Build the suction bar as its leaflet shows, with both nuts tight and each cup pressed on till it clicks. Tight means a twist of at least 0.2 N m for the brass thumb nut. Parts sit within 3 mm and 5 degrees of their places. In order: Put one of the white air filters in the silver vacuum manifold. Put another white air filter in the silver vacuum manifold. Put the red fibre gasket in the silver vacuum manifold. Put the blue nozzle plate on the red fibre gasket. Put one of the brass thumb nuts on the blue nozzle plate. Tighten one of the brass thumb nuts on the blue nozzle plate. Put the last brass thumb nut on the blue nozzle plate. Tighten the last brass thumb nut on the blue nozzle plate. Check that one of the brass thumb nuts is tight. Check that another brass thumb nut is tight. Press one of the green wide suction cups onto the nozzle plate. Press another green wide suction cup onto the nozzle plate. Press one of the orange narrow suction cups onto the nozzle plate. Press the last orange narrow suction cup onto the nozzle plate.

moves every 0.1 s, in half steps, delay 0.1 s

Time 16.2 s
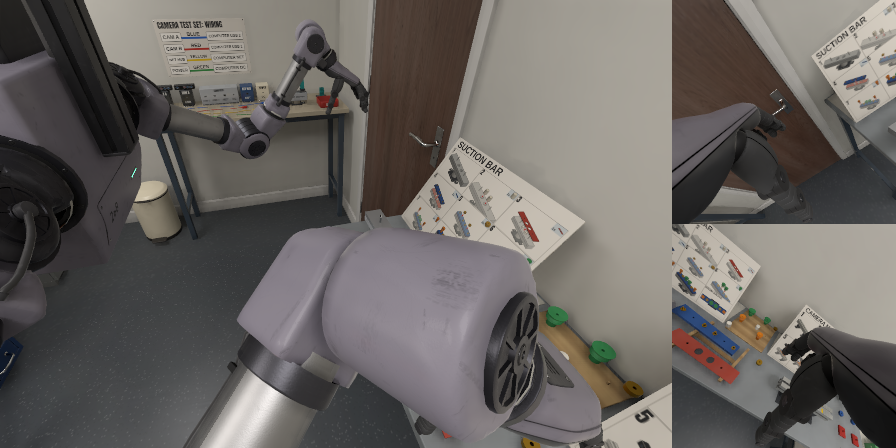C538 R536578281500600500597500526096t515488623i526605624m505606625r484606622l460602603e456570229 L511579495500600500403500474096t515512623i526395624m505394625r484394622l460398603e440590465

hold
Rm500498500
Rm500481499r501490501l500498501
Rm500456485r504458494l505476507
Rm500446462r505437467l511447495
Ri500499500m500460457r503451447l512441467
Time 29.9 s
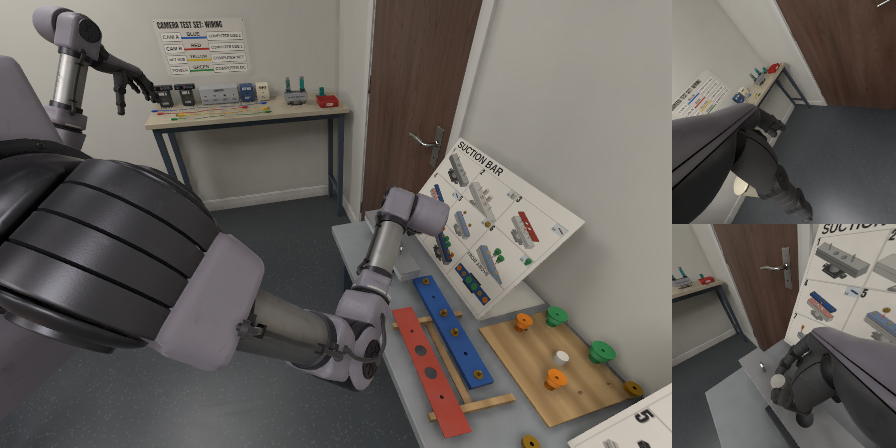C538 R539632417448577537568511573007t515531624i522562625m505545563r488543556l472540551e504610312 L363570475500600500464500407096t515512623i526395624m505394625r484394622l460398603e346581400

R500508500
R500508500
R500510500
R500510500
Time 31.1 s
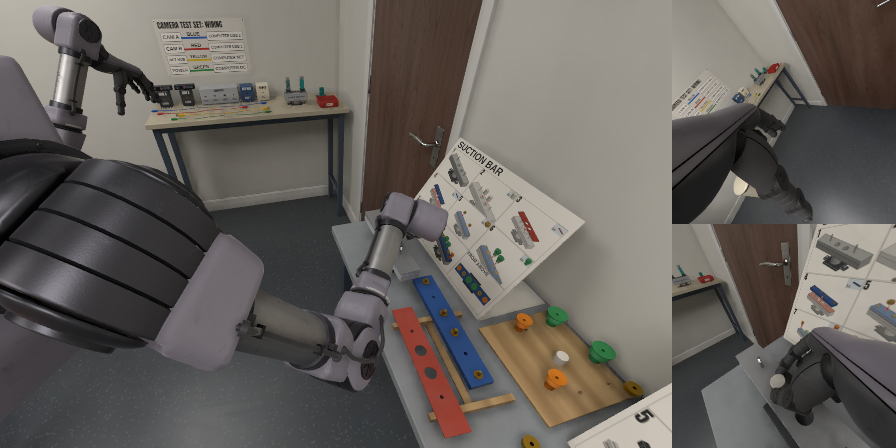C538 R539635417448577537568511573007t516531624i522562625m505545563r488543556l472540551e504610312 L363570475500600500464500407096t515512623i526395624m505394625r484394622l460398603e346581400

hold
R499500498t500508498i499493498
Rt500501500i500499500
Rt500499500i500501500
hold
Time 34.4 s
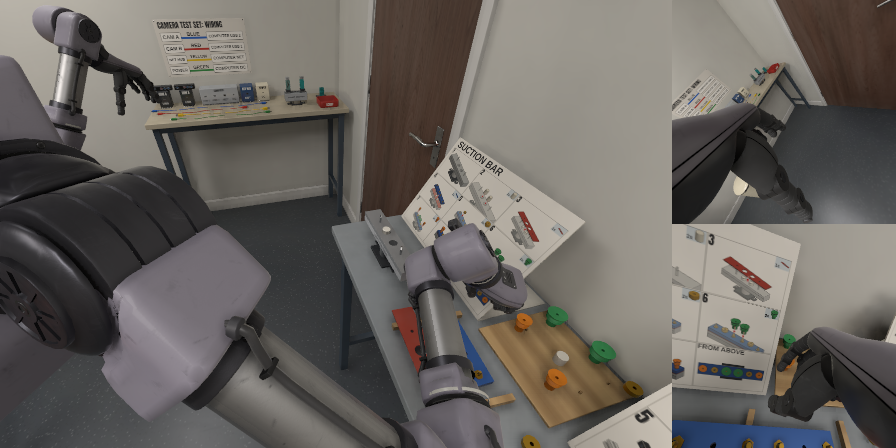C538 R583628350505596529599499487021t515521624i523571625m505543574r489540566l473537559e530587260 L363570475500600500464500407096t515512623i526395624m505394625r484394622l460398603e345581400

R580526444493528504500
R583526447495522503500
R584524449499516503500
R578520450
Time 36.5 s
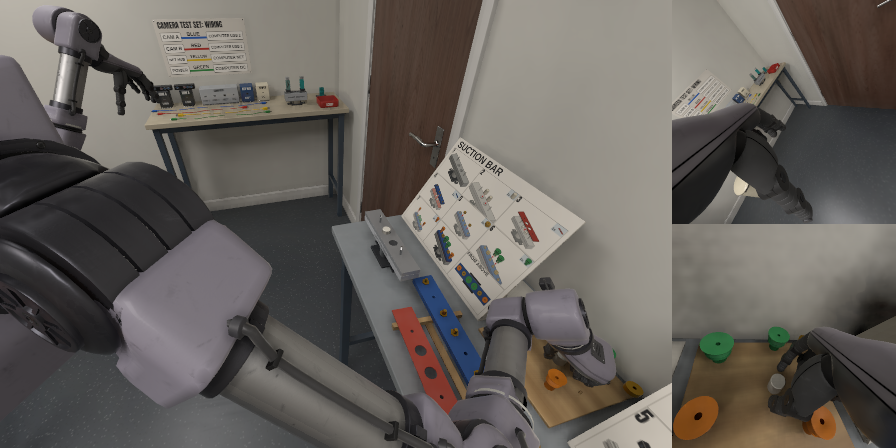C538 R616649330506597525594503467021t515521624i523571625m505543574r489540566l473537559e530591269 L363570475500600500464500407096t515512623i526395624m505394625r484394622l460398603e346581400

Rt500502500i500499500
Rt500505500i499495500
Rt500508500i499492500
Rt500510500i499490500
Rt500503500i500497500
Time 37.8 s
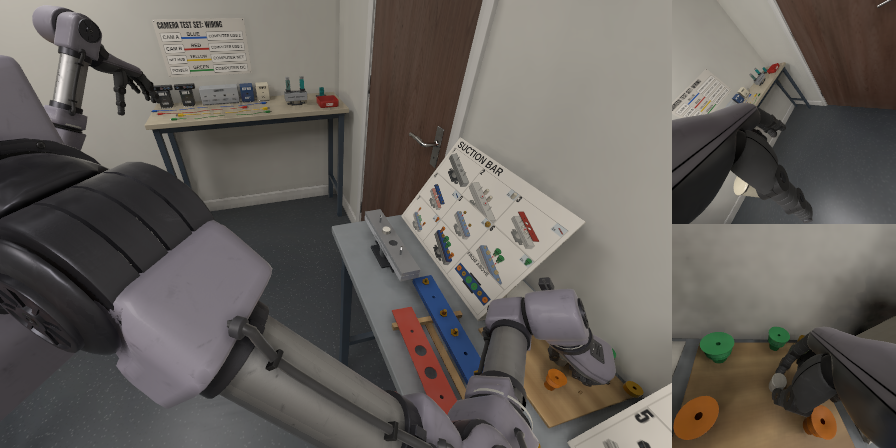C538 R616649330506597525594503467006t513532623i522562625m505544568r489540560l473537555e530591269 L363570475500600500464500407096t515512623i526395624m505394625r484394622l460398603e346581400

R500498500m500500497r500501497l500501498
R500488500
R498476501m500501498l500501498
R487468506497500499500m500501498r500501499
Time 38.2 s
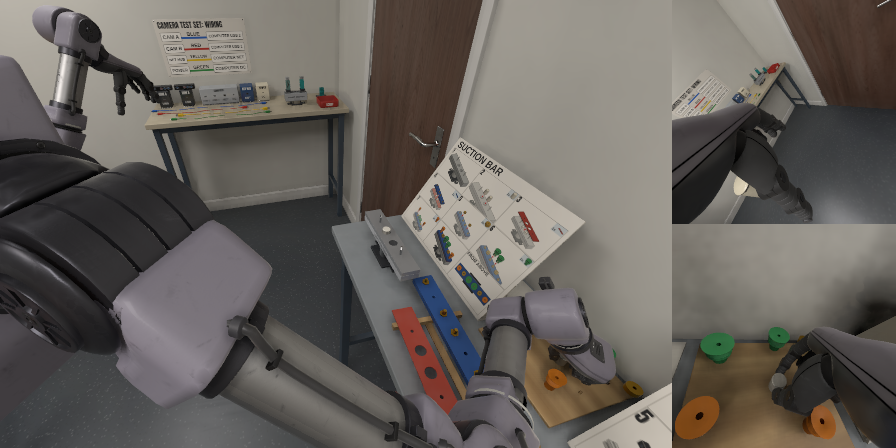C538 R616647330506597525594503467007t514531624i522562625m505544565r488541557l473538553e531589268 L363570475500600500464500407096t515512623i526395624m505394625r484394622l460398603e346581400

R470466513497498499500
R445462525494488499500r500501499l500501499
R427460535492478498500
R417460546491472497500
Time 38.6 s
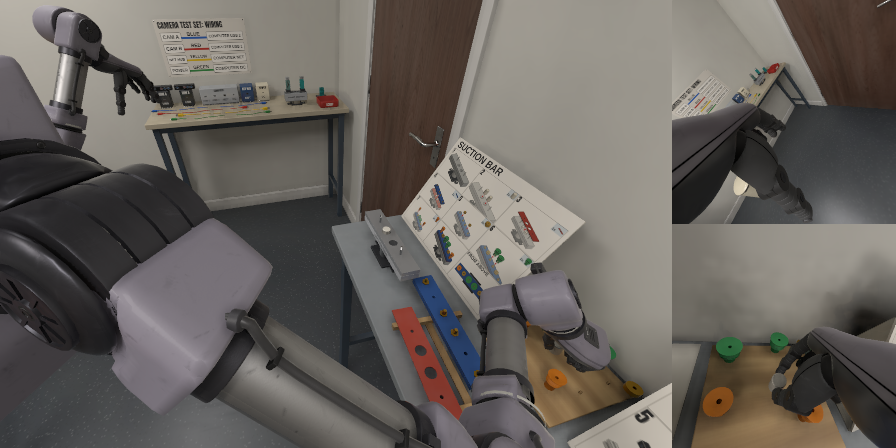C538 R608639334506597522596500473007t514531624i522562625m505545563r488542556l472539551e532584261 L363570475500600500464500407096t515512623i526395624m505394625r484394622l460398603e345581400

R415464552491470497500
R413466561491470497500
R417470563492472496500
R421468572494470494500
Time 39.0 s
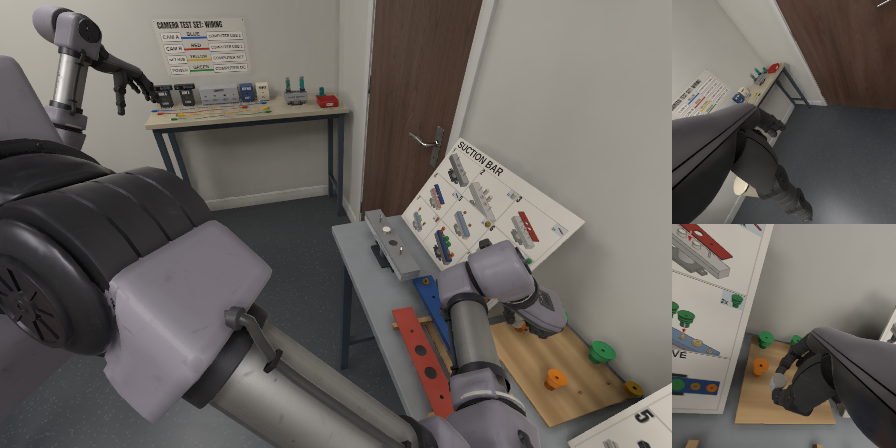C538 R589631345506598517600495494007t514531624i522562625m505545563r488542556l472540551e528590263 L363570475500600500464500407096t515512623i526395624m505394625r484394622l460398603e346581400

R427472578495470496500
R435474582497470499500
R438476587501470502500
R445482590502470503500
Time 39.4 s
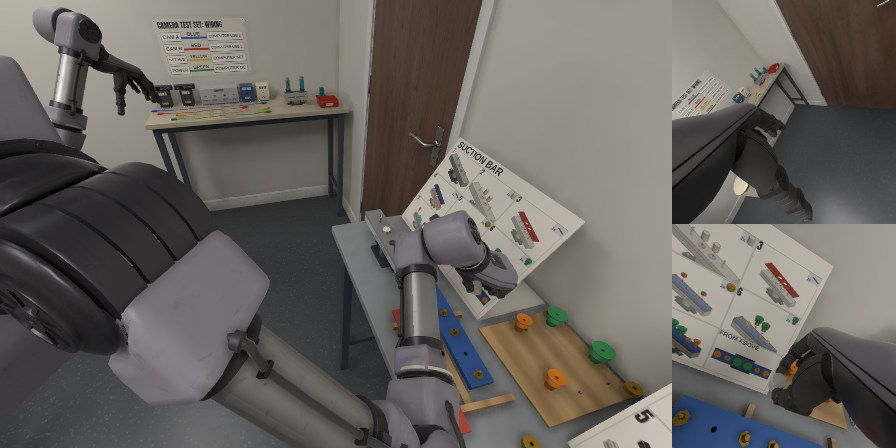C538 R573625362504599515598493517007t514531624i522562625m505545563r488542556l472540551e517605279 L363570475500600500465500407096t515512623i526395624m505394625r484394622l460398603e346581400

R450484594504468507500
R452488594506468508500
R455492595506468508500
R452500594505468511500
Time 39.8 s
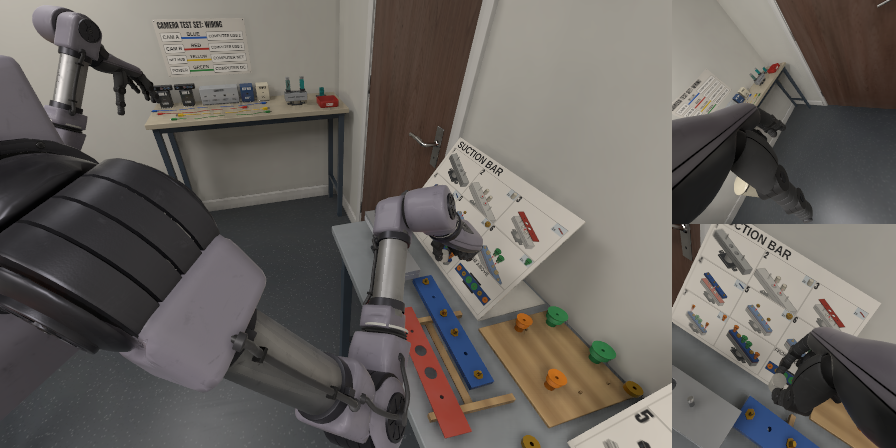C538 R562621383496598518592497540007t514531624i522562625m505545563r488542556l472540551e508611300 L363570475500600500464500407096t515512623i526395624m505394625r484394622l460398603e346581400

R449506592505468511500
R445518580504468509500
R441530563503468508500
R446538538503472505500
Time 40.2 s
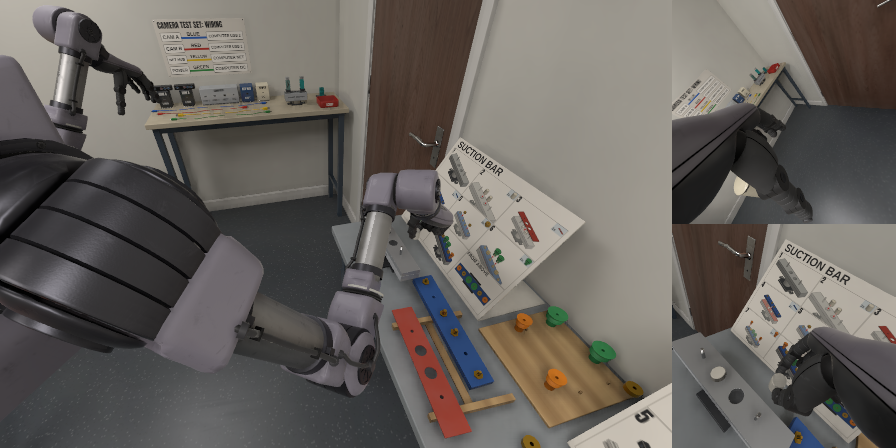C538 R549624402484597518579502561007t514531624i522562625m505545563r488542556l472540551e500611314 L363570475500600500464500407096t515512623i526395624m505394625r484394622l460398603e346581400

R458536516502478503500
R478522503
hold
R500500500500500500500
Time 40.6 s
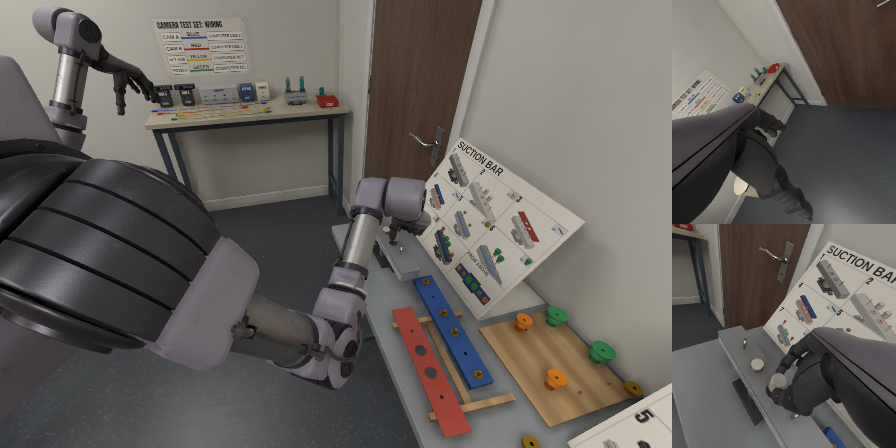C538 R542630405479596516570503571007t514531624i522562625m505545563r488542556l472540551e496613314 L363570475500600500464500407096t515512623i526395624m505394625r484394622l460398603e346581400

R502500499
hold
R502504499
R501510497
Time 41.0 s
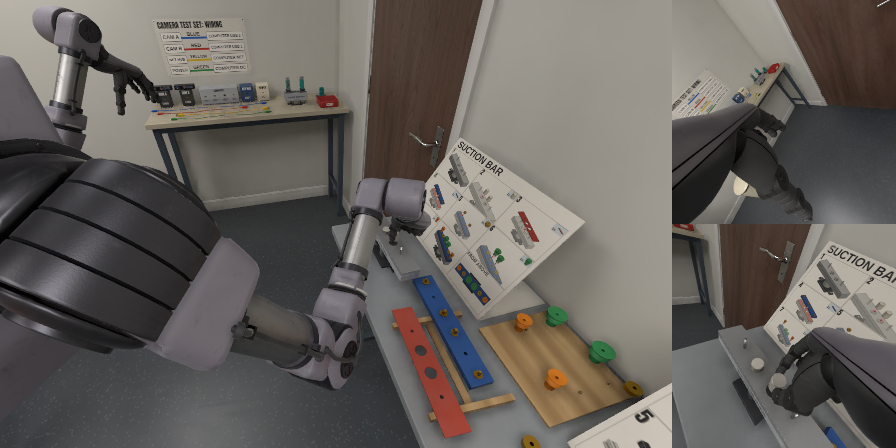C538 R542630405479597516570503571007t514531624i522562625m505545563r488542556l472540551e496613314 L363570475500600500464500407096t515512623i526395624m505394625r484394622l460398603e346581400

R501512497
R500510500
R500508500
R500510500
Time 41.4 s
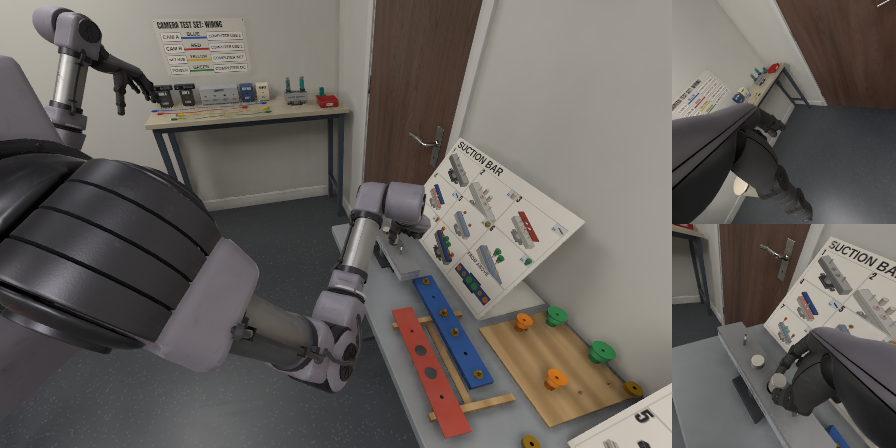C538 R542633405479597516570503571007t514531624i522562625m505545563r488542556l472540551e496613313 L363570475500600500464500407096t515512623i526395624m505394625r484394622l460398603e346581400

R500510500t504512497i499487496r500501500l500501500
R500510500
R500510500
R500510500
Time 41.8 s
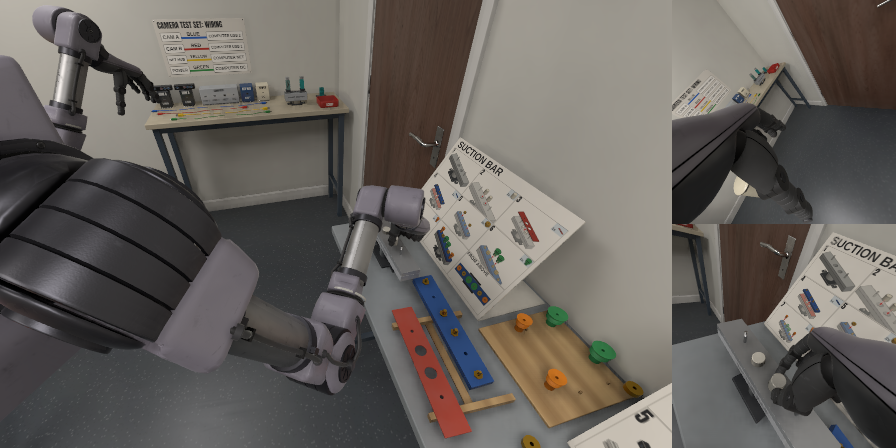C538 R542635405479597516570503571007t515531624i522562625m505545563r488543556l472540551e495614313 L363570475500600500464500407096t515512623i526395624m505394625r484394622l460398603e346581400

R500506500
R500500500
hold
hold
hold
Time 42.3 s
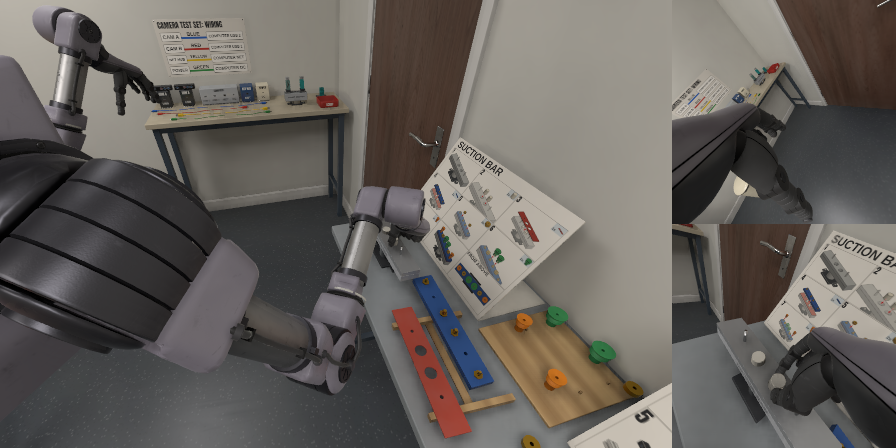C538 R542635405479597516570503571007t515531624i522562625m505545563r488543556l472540551e495614313 L363570475500600500464500407096t515512623i526395624m505394625r484394622l460398603e346581400

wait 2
Rt501510497i499491497
Rt501503499i500497499
Rt500499500i500501500
hold
Rt500499500
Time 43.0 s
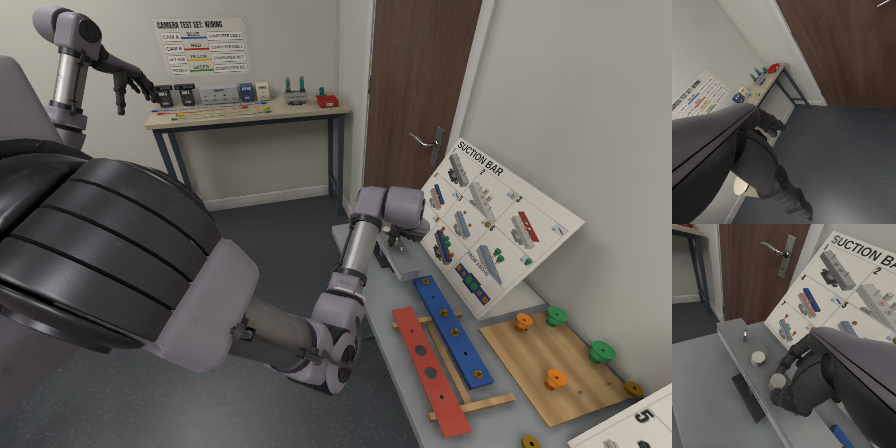C538 R542635405479597516570503571010t515529624i522564625m505545563r488543556l472540551e495614313 L363570475500600500464500407096t515512623i526395624m505394625r484394622l460398603e346581400

Rt500499500i500501500
Rt500497500i500503500
Rt501492500i501507500m500499503r500499503l500499502
Rt500490500m500500506r500499505l501498505
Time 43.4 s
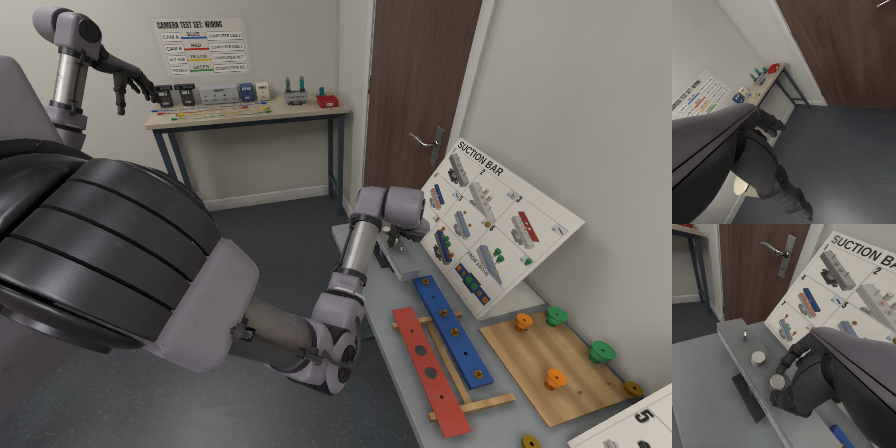C538 R542635405479597516570503571015t515526624i522567625m505544564r488543557l472540551e495614313 L363570475500600500464500407096t515512623i526395624m505394625r484394622l460398603e346581400

Rt500494500m500500506r500499505l501498506
Rt499499500i500502500m500500506r500499505l500499505
Rm500499505r500499504l500499503
R500498500r500499504l500500502
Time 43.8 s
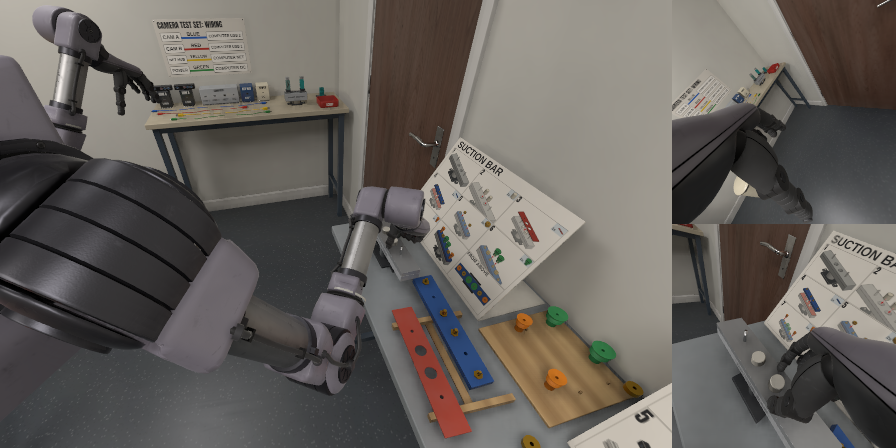C538 R542635405479597516570503571022t515521624i523571625m505544572r489541563l473538558e495614313 L363570475500600500464500407096t515512623i526395624m505394625r484394622l460398603e346581400

R501484497m500500502
R503470493l500500501
R505458482498508497500
R504452466496516493500
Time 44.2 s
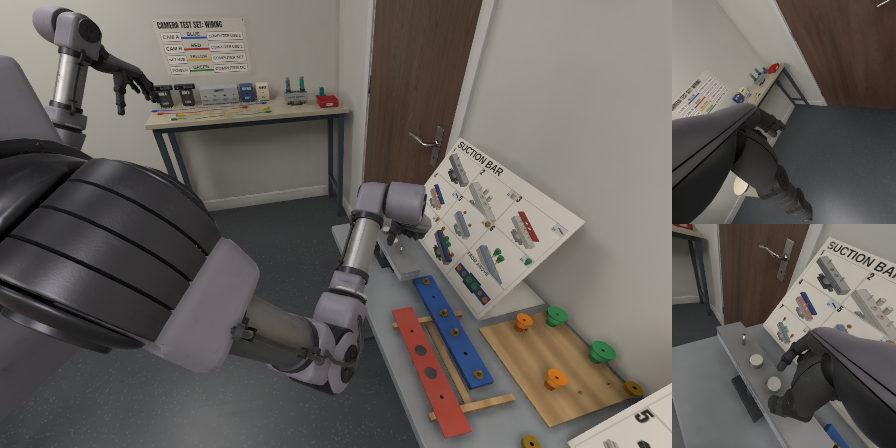C538 R543629403481597516572503569022t515521624i523572625m505543574r489541566l473538559e497613313 L363570475500600500464500407096t515512623i526395624m505394625r484394622l460398603e346581400

R499460438494520492500
R499472412493522493500
R501488398493522493500
R504502398493522493500
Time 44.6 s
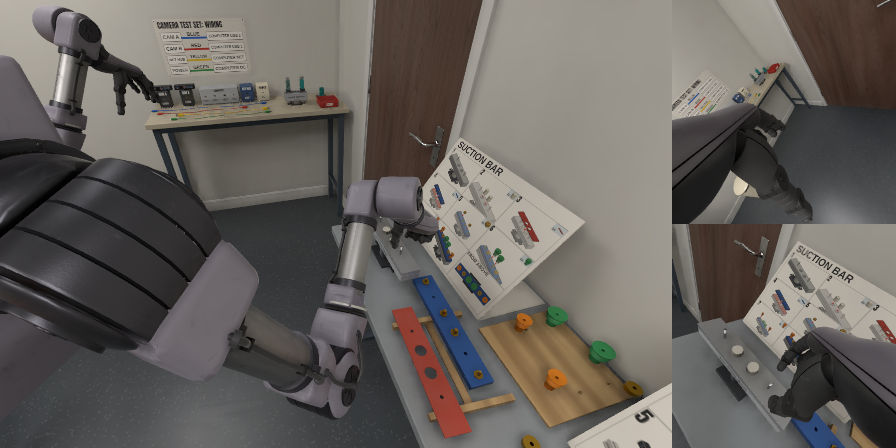C538 R543623386489598515582500557021t515521624i523572625m505544574r489541566l473538559e497616301 L363570475500600500464500407096t515512623i526395624m505394625r484394622l460398603e345581400

R506516397492522496500
R508526401492520496500
R510532400492518496500
R509534402491518497500
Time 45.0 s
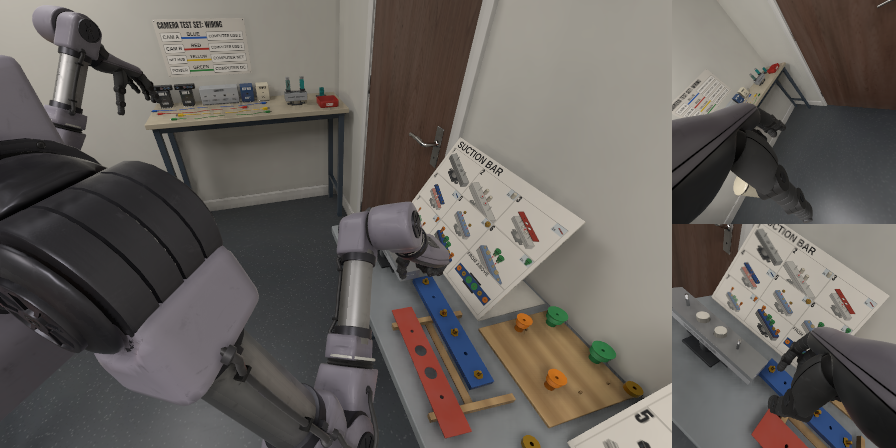C538 R545627364496599511590499543021t515521624i523572625m505544574r489541566l473538559e502614277 L363570475500600500464500407096t515512623i526395624m505394625r484394622l460398603e345581400

R509536402489520498500
R510536407491520497500
R508536411491518497500
R505534415490518499500
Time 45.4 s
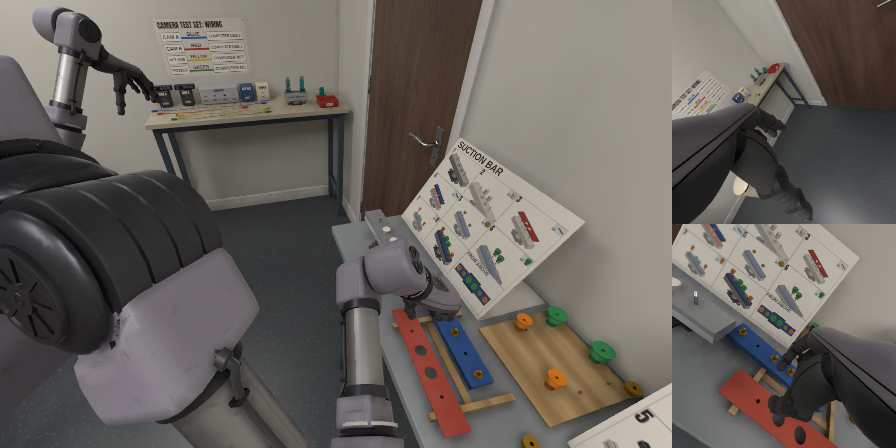C538 R547635343499600504596499529021t515521624i523572625m505544574r489541566l473538559e508603253 L363570475500600500464500407096t515512623i526395624m505394625r484394622l460398603e345581400

R504528430493516500500
R503522447494512499500
R503512472
hold
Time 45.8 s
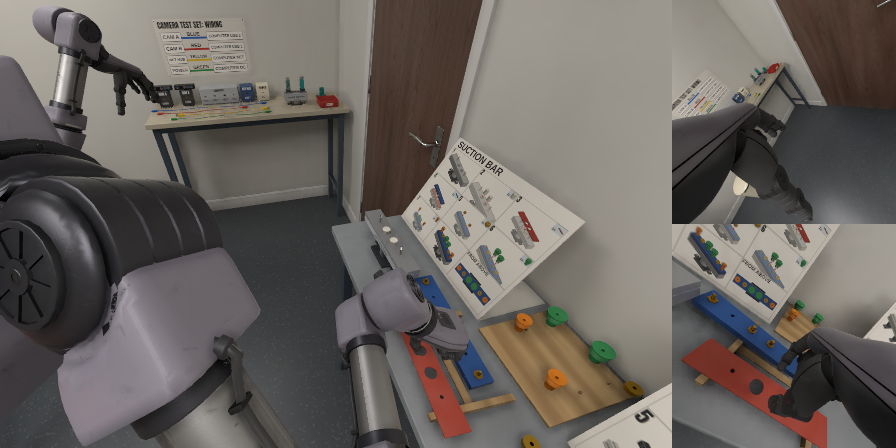C538 R548640331500600500598500521021t515521624i523572625m505544574r489541566l473538559e513593243 L363570475500600500464500407096t515512623i526395624m505394625r484394622l460398603e345581400

hold
hold
hold
Rt500497501i500505501m500500504
Rt500487502i501515502m500505523
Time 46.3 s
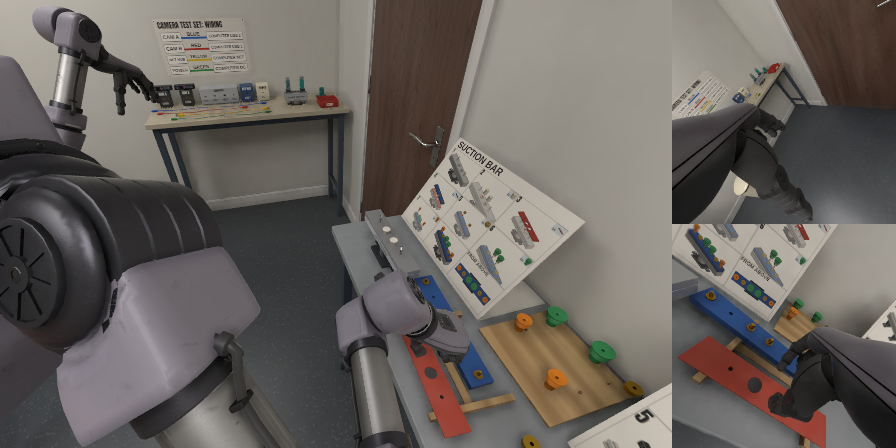C538 R548640331500600500598500521022t515521624i523572625m505543574r489541566l473538559e513592243 L363570475500600500464500407096t515512623i526395624m505394625r484394622l460398603e346581400

Rt500476501i502527501m500528544
Rt500472498i503526498m500552543
Rt501480497i502517497m500554525
Rm500533506
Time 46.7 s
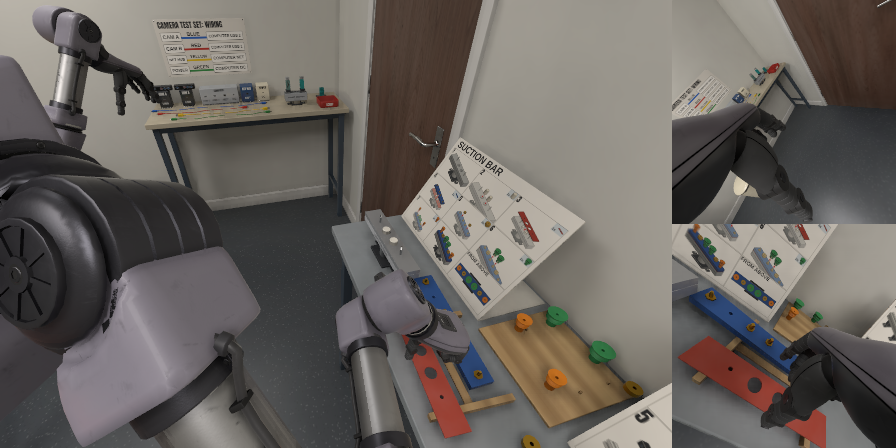C538 R548640331500600500598500521082t515494625i525601626m505582624r489541566l473538559e513592243 L363570475500600500464500407096t515512623i526395624m505394625r484394622l460398603e346581400

Rm500516500
hold
R500502500t500501500i500495501m500497500
R500508500t500505501i499492501m500491500
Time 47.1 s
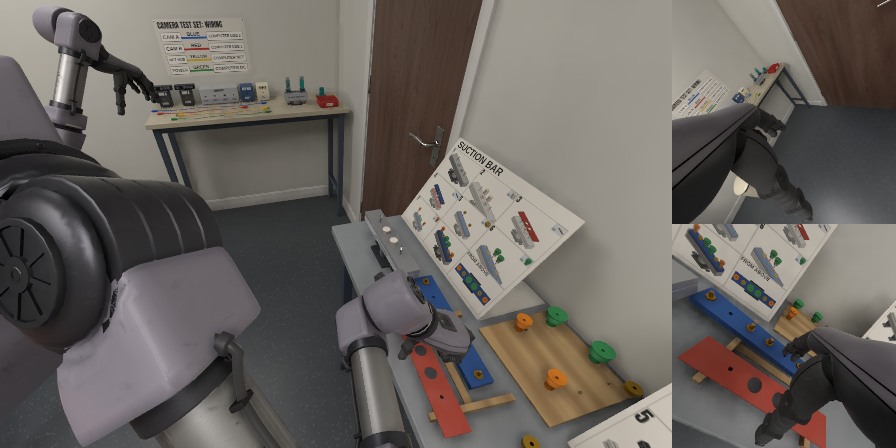C538 R548640331500600500598500521096t515488623i526605624m505606625r489541566l473538559e513593243 L363570475500600500464500407096t515512623i526395624m505394625r484394622l460398603e346581400

R497516499500502500500t500508502i499490501m500489500
R497520499t499510501i499490500m500490500
R497520499t499510500i499490500m500490500
R499518498t500511500i500496500m500495500
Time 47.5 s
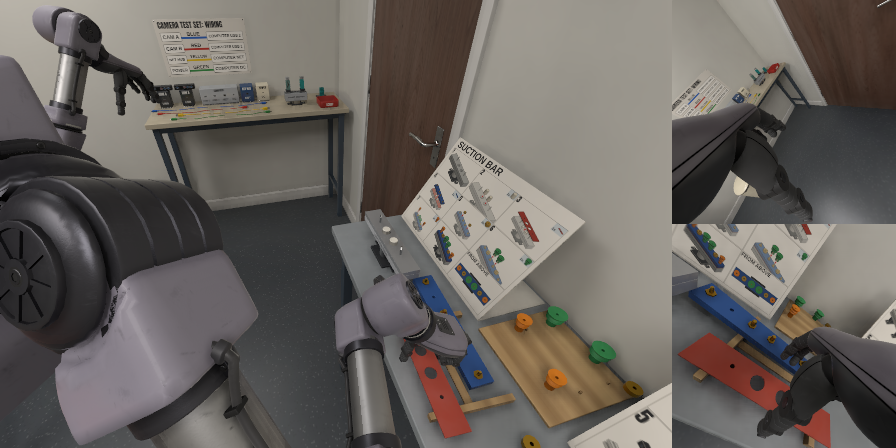C538 R548644331500600500598500520079t515498625i525592626m505593625r489541566l473538559e508598244 L363570475500600500464500407096t515512623i526395624m505394625r484394622l460398603e346581400

R499518498t500509500i500496500m500495500
R500520500t500504500i500496500m500496500
R500520500t500500499i500500499m500499500
R500518500t500505500i500498500m500497500r500500499l500500499
